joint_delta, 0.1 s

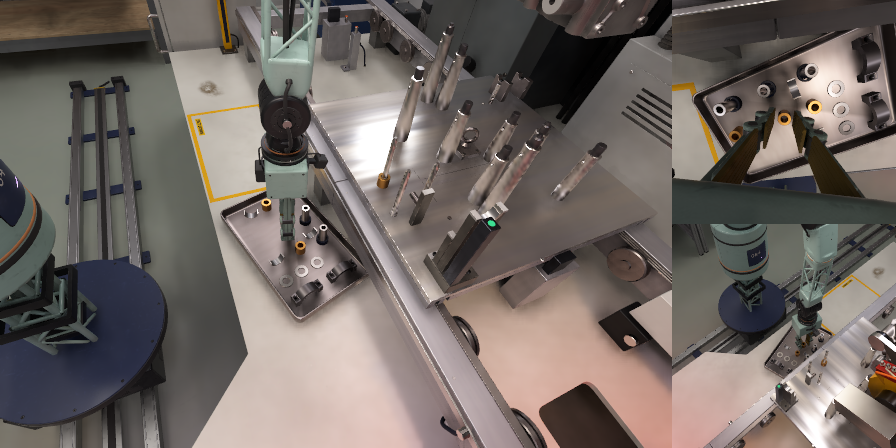R joints 11 62 122 1 -4 3, 626 -113 40, 0 0 -100, -27 -96 0, 36. Torso joints 161. Base. Camera 473 -614 727, 31 53 -79, 91 -39 9

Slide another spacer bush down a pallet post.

R500500500499500496483
